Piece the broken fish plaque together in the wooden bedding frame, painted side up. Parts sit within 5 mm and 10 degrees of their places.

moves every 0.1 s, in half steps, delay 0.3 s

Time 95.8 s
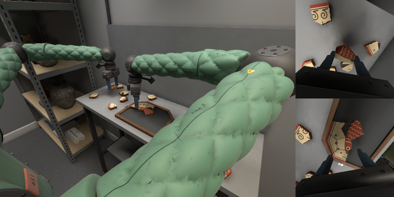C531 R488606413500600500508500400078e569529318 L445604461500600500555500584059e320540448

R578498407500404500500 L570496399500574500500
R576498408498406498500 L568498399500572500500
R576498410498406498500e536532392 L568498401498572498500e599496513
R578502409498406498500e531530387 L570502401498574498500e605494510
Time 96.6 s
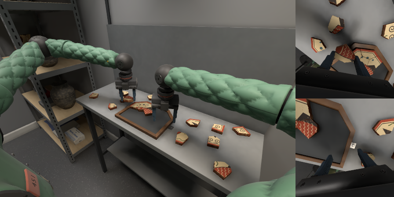C531 R522606374500600500600500493078e591541269 L475604419500600500599500489059e355534454

R527508465500462500500e503518456 L524506462500528498500
R511502483500480500500 L508502482500514498500
R501498494 L501500494
hold
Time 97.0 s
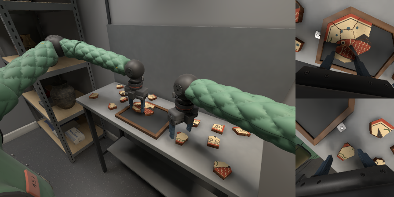C531 R536609358500600500587500549078e594547246 L488607401499600501584501446059e375534454

L498496500500500500500
hold
hold
hold
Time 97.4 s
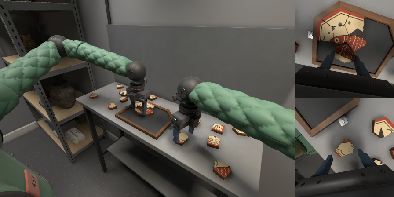C531 R538610355500600500583500556078e594548243 L490608398500600500581500441059e378534454

hold
R496496501 L496498501
R493496504 L495498503
L495498503
R494498501
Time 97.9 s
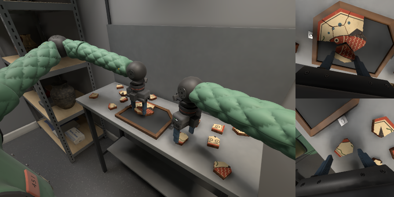C531 R538610355500600500583500556078e594548243 L490608398500600500581500441059e378534454

hold
hold
hold
R498500500 L495498497
R498504500 L495500497500502500500
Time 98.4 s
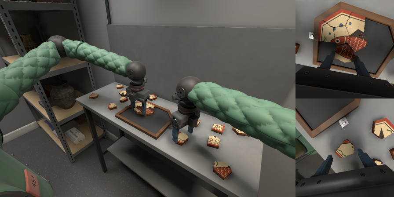C531 R537610356500600500583500556078e594548244 L489608399500600500581500441059e377534454

R498508498 L496502499
R498512498 L498504498
R498514498 L498506498
R498512500 L498506500
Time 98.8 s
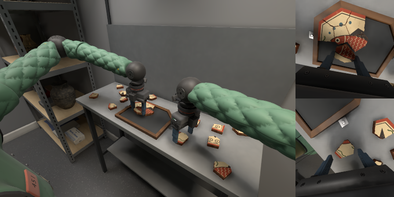C531 R537611356500600500583500556078e594548244 L489609399500600500580500440059e377535454

R498508500 L498506500
L498506500
R498500498 L498506500
L498506500
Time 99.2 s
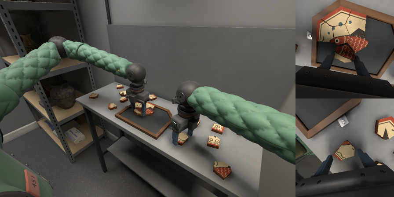C531 R537614356500600500583500556078e594550244 L489610399500600500580500440059e378536454

L498508498
L498508498
L500504500
L500502500500500498500
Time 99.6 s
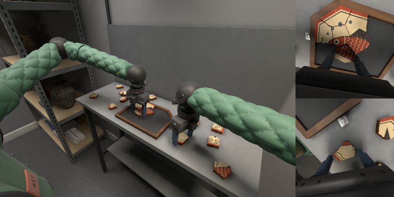C531 R537615356500600500583500556078e594550244 L489612399500600500580500440059e378537455

hold
hold
hold
hold
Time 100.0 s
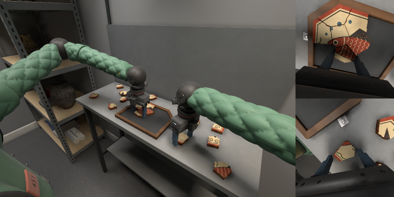C531 R537615356500600500583500556078e594550244 L489614399500600500580500440059e378538455

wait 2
R498496498500500498460 L498500500500500500510
R498496498500500498460 L498500500500500500506
R498498500500500500460
R498498500500500500460
R498498498500500500490
R498498498500500500490
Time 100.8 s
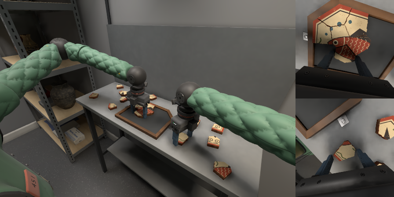C531 R537615356500600500583500556066e594550244 L489614399500600500580500440068e378538455

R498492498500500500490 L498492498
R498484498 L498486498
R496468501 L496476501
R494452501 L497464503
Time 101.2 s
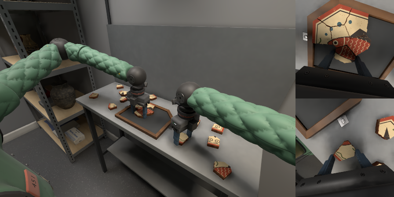C531 R537615356500600500583500556065e594550244 L489614399500600500580500440065e378538455

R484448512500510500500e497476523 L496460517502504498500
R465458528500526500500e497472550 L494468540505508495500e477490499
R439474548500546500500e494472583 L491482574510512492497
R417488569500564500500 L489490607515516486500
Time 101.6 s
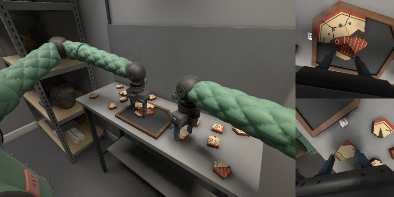C531 R537608356500600500583500555065e594548244 L489609400500600500580500440065e377536455

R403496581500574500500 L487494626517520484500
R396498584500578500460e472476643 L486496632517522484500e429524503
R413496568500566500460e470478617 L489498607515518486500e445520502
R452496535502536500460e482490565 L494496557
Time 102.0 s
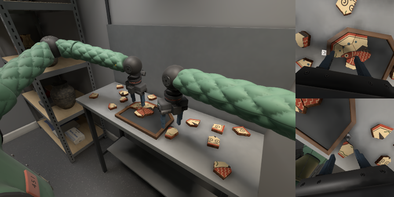C531 R523603368500600500598500519055e592541260 L488605418508599508573499432062e367535455

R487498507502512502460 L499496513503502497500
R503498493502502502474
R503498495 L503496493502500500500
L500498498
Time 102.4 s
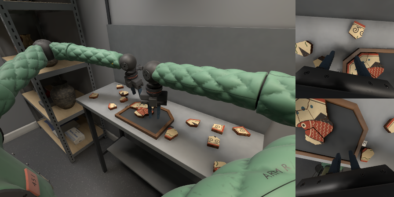C531 R508603380501600499598499481015e587536282 L486605436517597514566500425062e355539455

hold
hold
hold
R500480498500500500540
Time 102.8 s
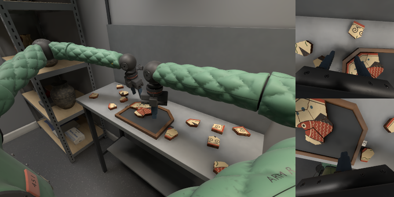C531 R509603380500600500598500481000e587536282 L486605436517597515566500425062e354538455

R500458498500500500540
R501428496500500500540
R506410490500500500540e495466485
R524418476500500500538e504476462
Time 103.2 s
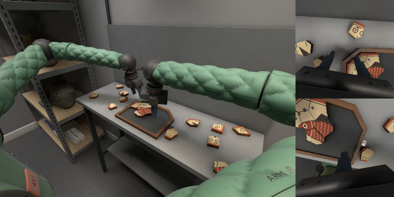C531 R509601380500600500598500481008e587535282 L486605436517597515566500425062e354538455

R542442460500500500540e512492442
R549470454500500500532e515504437
R544488460
R525496476
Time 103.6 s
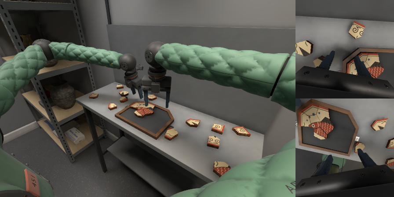C531 R512584377500600500598500481088e586529277 L486605436517597515566500425062e354538455

R508498492
R500498498500500500500
hold
hold
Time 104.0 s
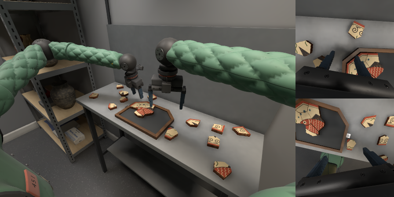C531 R520582370500600500598500481110e589529265 L486605436517597515566500425062e354538455

hold
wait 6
R505514493500490500500
R511536485500476500467
R521572473500454500500
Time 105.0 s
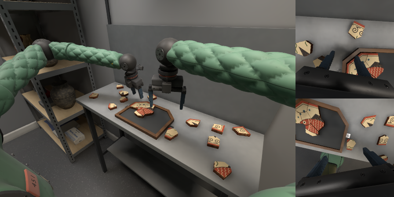C531 R520582370500600500598500481110e589529265 L486605436517597515566500425062e354538455

R529598463500436500500e519566465
R529598463500436500500e517564464
R518568471500452500500e511548475
R509538484500474500500e506528489
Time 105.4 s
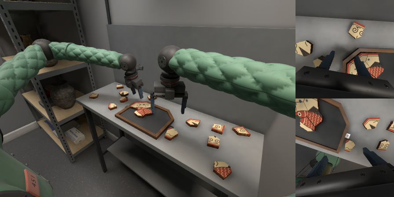C531 R522590367500600500600500500102e591536261 L486605436517597515566500425062e354538455

R503514493500490500500 L498498498
hold
hold
hold
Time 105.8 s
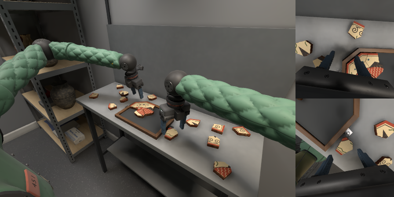C531 R527607361499600500594501535077e593545254 L486605436517597515566500425062e354538455

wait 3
R498502498
R498508498
R498516500
R498520500
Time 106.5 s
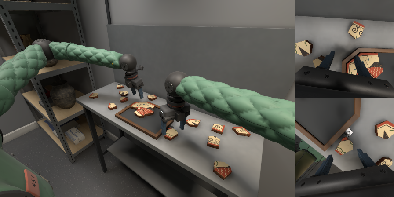C531 R527607361500600500593500536077e593545254 L486605436517597515566500425062e354538455

R498522498
R500520498
R500514498
R498508498
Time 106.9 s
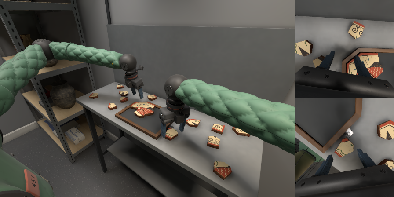C531 R527611361500600500593500536077e593547255 L486605436517597515566500425062e354538455

R498502498
hold
hold
R498498498500500500460
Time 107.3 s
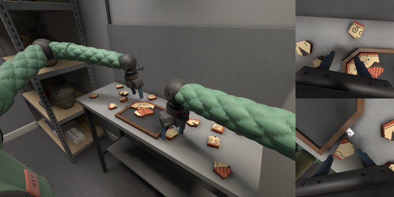C531 R527615361500600500593500536077e594549255 L486605436517597515566500425062e354538455

R498498498500500500460
R498498498500500498460
R500496500502500498460
R500498500502500500490
R500498498500500500460
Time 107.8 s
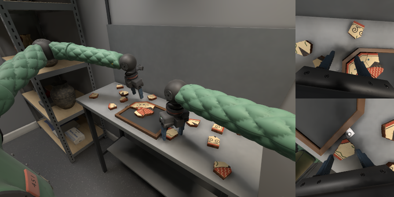C531 R527615361500600500593501536064e594549255 L486605436517597515566500425062e354538455

R498498498500500500490
R498498500500500500490
R498492498500500500490 L499496504
R498482498 L499496513502502498500
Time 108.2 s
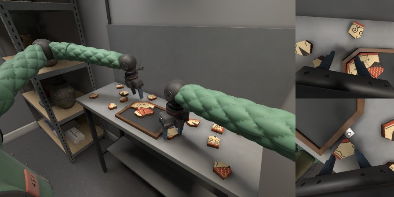C531 R527615361500600500593500536061e594549255 L486605436517597515566500425062e354538455

R498468498 L496498538505508495500
R496452501e497476505 L493500571508512490500
R484450512500512500500e494472522 L491502592511516485500
R464458530500530500500 L491504600513518483500
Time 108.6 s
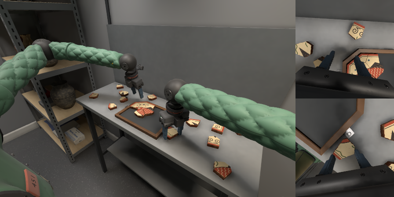C531 R527614361500600500593500536061e594549255 L487605437517597515566500425062e354539455

R438474552500550500500 L493504588509516486500
R414486574500572500500e476474626 L494504565506510490500
R400496585500586500500e464468645 L496502538505506493500
R394498589500590500500e455472649 L497498515
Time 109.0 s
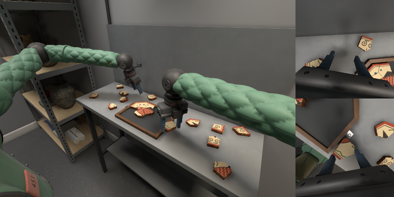C531 R524605364500600500597500526061e592543259 L485606455529594520556500417062e344544455

R393498589502590500500e448478645
R393502589502592502500e439482640 L501494496
R398508586502588502500e432486631
R407512580502582502500e433492617 L502496498
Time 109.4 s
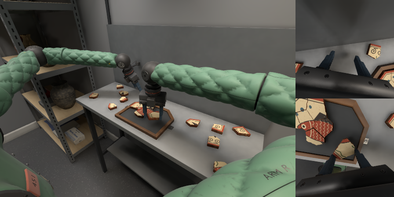C531 R507604380500600499597499476061e585536287 L485607465535592521552500414062e339547455

R426512563502566500500
R446508544502548500500
R468504523502528502500
R487500507502512502500
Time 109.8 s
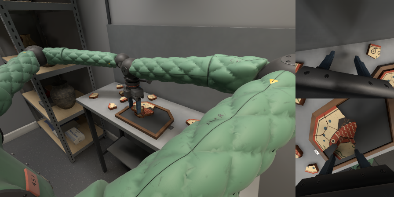C531 R482606401500600499555499417061e571530315 L485607465535591521552500414062e340547455

R498498500
hold
hold
hold
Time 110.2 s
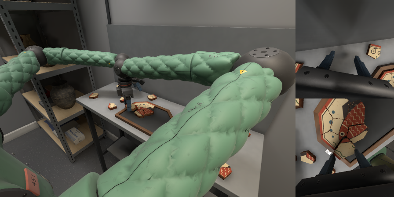C531 R474607408500600500534500406061e565530324 L485607465535591521552500414062e340546455

hold
R501496496 L501496496
R503496495
hold
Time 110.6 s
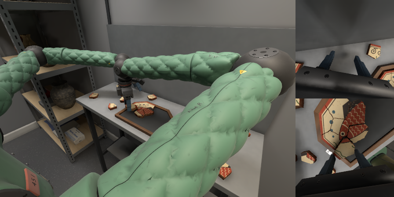C531 R474608408500600500534500406061e565530324 L485607465535591521552500414062e340546455

hold
hold
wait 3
R499498494500496500500
R499500494500490500500
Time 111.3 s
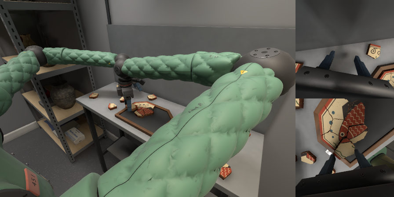C531 R474607408500600500534500406061e566530324 L485607465535591521552500414062e340546455

R499502494
R499504496
R500506498
R500506498
R503504497
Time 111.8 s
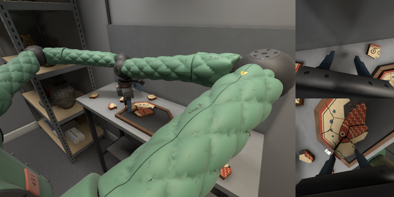C531 R474608407500600500538500408061e566531324 L485607465535591521552500414062e340546455

R505504497
R505506497
R502508498
R500508498
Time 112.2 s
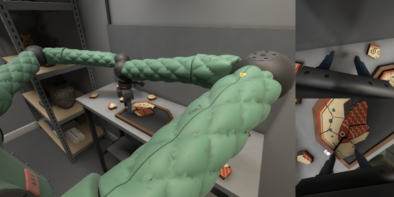C531 R474610407500600500538500408061e566532324 L485607465535591521552500414062e340546455

R500506498
R500504498
R500502498
hold
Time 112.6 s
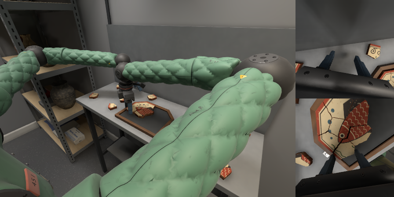C531 R475612407500600500538500408061e566533324 L485607465535591521552500414062e340546455

hold
R502500498500500500510
R502500498500500500506e497502505
Re497502505
hold
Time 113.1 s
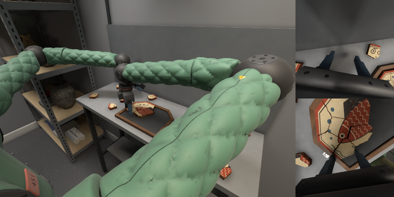C531 R474613408500600500538500408061e566534324 L485607465535591521552500414062e340546455

R499494496
R499488496 L502492498
R502478498 L501490496
R502468498500498500500 L501486496
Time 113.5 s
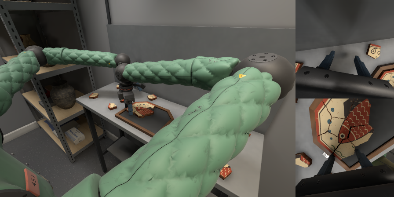C531 R475613408500600500538500408067e566533324 L485607465535591521552500414062e340547455

R514466489500490500500 L503486495
R538474475500478500500 L507488492
R567482459500460500503 L517492484e528496504
R594490443500444500500 L531494473e540494506
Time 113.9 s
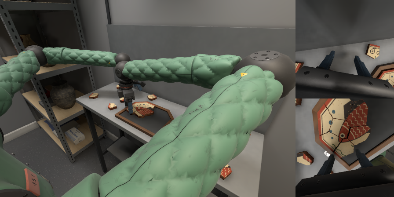C531 R475609408500600500539500408067e566531323 L485606465535591521552500414062e340546455

R612496433500434500500e563528396 L543496464e551496507
R616498430500430500500e560530389 L548498459e559500508
R616498430500428498500e555532386 L550500458e563500507
R614498432500430498500e547534387 L550506458e567504506
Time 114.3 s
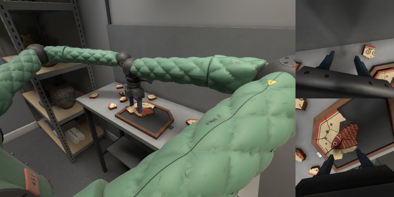C531 R485606401500600500558500419070e575532310 L488605463535591521552500414062e344544455

R613498434500432500500e539534387 L549510461e564502504
R616496432500430500500e534534382 L547512461e566508504
R614498430500430498500e525532388 L538510469e554510503
R614498430500430498500e518530387 L528508479
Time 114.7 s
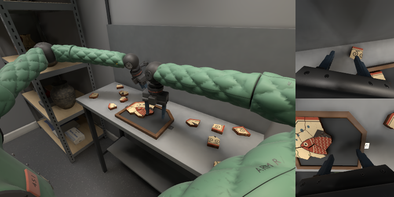C531 R510606387500600501591500458070e587538284 L498605454535591521552500415062e355543456

R614500430498430498500e512532395 L516504490
R613504434498430498500e507532402 L505500495
R613510434500430498500e502532405
R600514441500438498500e499528420
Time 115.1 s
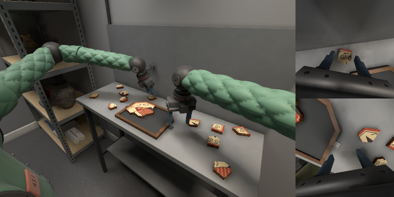C531 R538606370499600501599500517070e593544256 L508608447535591521552500415062e365543457

R580512452500450498500e497524441
R558508465500462498500e497516466
R533504481500478498500
R513500493500490500500
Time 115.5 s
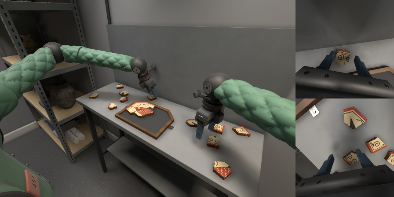C531 R560608357500600500582500557070e593550233 L509609446535591521552500414062e366543457

hold
hold
hold
hold
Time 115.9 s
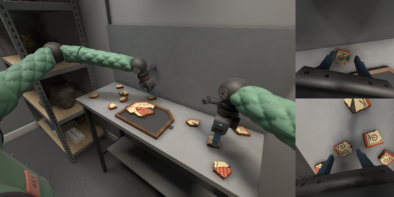C531 R571610351500600500565500576070e592553226 L509609446535591521552500414062e366543457

hold
R494496501 L496498501
R495496503 L494498501
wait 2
R498496498
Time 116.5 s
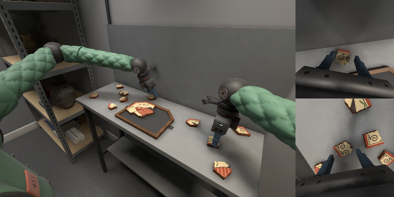C531 R571610351500600500565500576070e592553226 L509609446535591521552500414062e366543457

hold
L498500500
L498504500
L498510500
L498516500
L496518501
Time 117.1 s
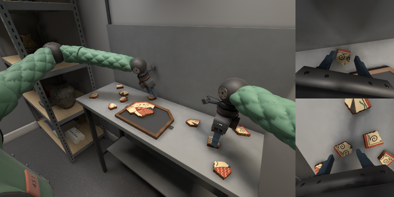C531 R571610351500600500565500576070e593552226 L509609447535591521552500414062e366543457

L496518499
L498512498
L498506500
L498502500
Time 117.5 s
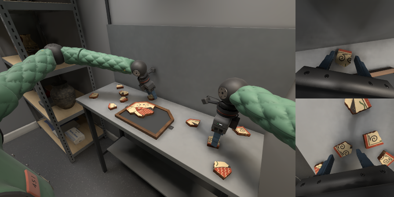C531 R571610351500600500565500576070e593552226 L509613447535591521552500414062e366545457

hold
hold
L498496498500500500460
L498496498500500500460
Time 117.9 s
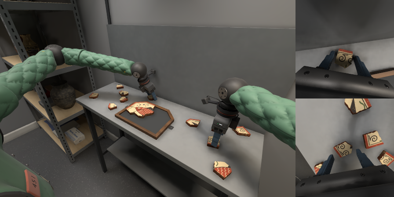C531 R571610351500600500565500576070e593552226 L509615447535591521552500414062e366546457

L498498498500500500460
L498498500500500500490
L498498500500500500490
L498490500500500500490
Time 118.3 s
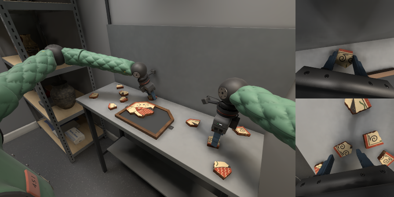C531 R571610351500600500565500576070e593552226 L509615447534592521552500414047e366546457

L498480498
L496464499500498498500
L496450499
L492450493500482500500e511472495
L486462483500460500500e525472494
